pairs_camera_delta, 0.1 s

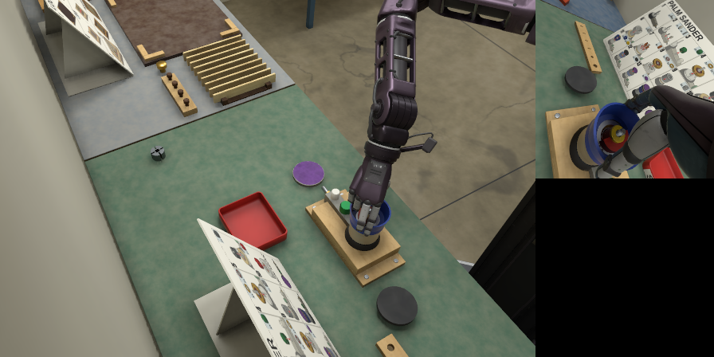R 199 66 890, 0 62 78, -39 72 -58, 76, tips 13 -8 104, 20 84 106, 5 78 105, -8 33 54, -18 33 48. Base. Camera 861, 0 -63 -78

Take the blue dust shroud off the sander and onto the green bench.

position x=+0 y=+0 z=-1 grip=-17 thumb thumb_x=+1 thumb_y=+33 thumb_z=+2 index index_x=-1 index_y=-15 index_z=+2 middle middle_x=+0 middle_y=-19 middle_z=-3 ring ring_x=+0 ring_y=+0 ring_z=-2 little little_x=+1 little_y=+1 little_z=-2 | base forward=+0 left=+0 turn_left=+0.0
